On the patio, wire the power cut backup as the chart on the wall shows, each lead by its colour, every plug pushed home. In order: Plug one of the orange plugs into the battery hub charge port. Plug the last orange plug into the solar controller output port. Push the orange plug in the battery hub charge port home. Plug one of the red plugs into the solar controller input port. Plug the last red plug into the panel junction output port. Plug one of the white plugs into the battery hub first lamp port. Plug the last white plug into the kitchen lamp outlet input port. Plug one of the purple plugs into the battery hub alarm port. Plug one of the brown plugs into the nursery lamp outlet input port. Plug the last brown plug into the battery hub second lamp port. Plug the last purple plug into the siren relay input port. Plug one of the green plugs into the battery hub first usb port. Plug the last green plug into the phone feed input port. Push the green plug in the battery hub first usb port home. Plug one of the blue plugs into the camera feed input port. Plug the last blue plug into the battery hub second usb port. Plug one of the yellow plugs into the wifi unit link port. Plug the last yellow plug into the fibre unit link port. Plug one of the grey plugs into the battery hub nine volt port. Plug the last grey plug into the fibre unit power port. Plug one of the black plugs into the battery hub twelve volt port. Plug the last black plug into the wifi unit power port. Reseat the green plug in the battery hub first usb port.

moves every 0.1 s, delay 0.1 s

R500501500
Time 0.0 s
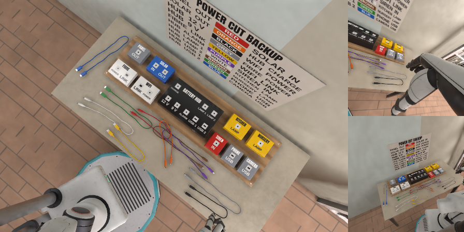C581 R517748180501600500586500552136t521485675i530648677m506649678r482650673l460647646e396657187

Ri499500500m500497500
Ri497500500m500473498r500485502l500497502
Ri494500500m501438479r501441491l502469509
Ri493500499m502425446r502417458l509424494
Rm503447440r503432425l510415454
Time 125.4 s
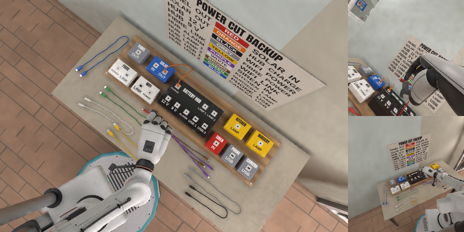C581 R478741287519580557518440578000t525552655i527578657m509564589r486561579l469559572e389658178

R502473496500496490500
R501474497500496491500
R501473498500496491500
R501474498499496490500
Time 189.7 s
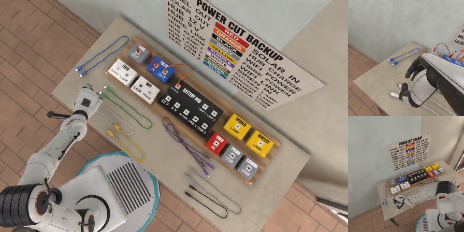C581 R380805323466592520542496591008t525545655i525588657m509562606r486557594l470556584e398664221

R497503496498501503500
hold
hold
hold
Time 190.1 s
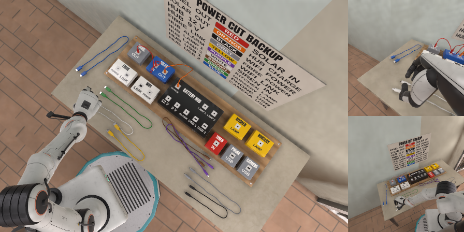C581 R378806321463591518543500590008t525545655i525588657m509562606r486557594l470556584e398665222

hold
hold
R500502500
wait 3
R501502500
R501504500
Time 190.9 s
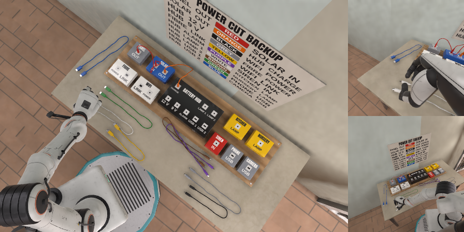C581 R378806322463591518543500590008t525545655i525588657m509562606r486557594l470556584e398665222

R502507501
R503510502500499500500
R504513503
R504514503
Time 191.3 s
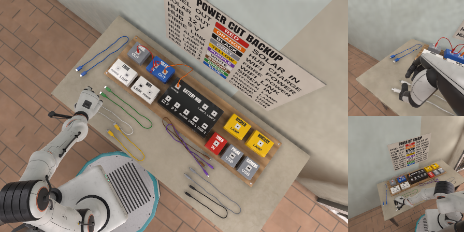C581 R379809322463591518543500590008t525545655i525588657m509562606r486557594l470556584e398666225

R503513503501499500500
R503512503
R504512503
R504510503
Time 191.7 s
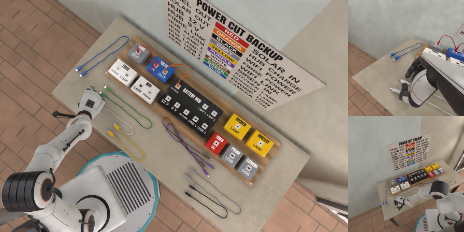C581 R380814324462591518541499591008t525545655i525588657m509562606r486557594l470556584e398669230

R502508501
R501506500
hold
hold
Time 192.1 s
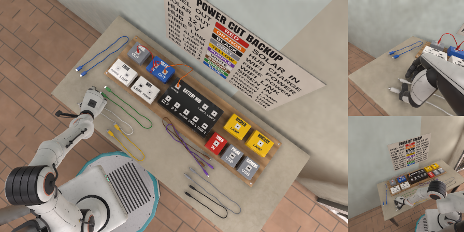C581 R381817325462591518541499591008t525545655i525588657m509562606r486557594l470556584e399671234

hold
R500501500
R500502500
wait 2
R500501499
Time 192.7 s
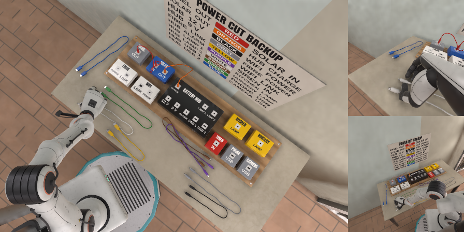C581 R381818325462591518541499591008t525545655i525588657m509562606r486557594l470556584e399671234

R500502499
hold
R501502500
R501502500
R501503499
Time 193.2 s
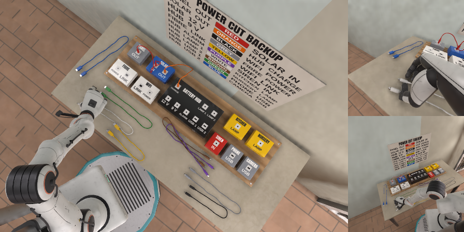C581 R381818325462591518541499591008t525545655i525588657m509562606r486557594l470556584e399671234

hold
R500503499
Rt499500500
hold
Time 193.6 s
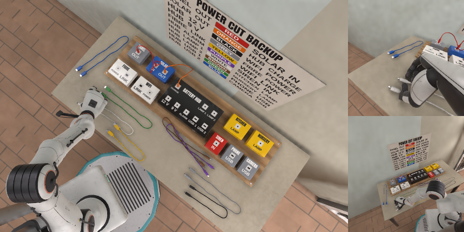C581 R381819325462591518541499591008t525545655i525588657m509562606r486557594l470556584e399672235

hold
R501502499
hold
hold
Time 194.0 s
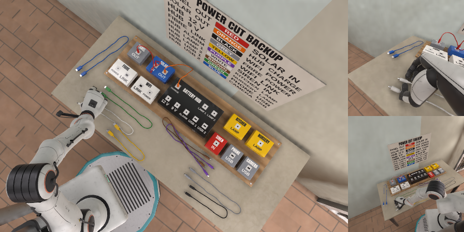C581 R382819325462591518541499591008t524546655i525588657m509562606r486557594l470556584e399672235

hold
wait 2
Rt500503500i500497500
R499501500t500505500i500495500
Ri500495500
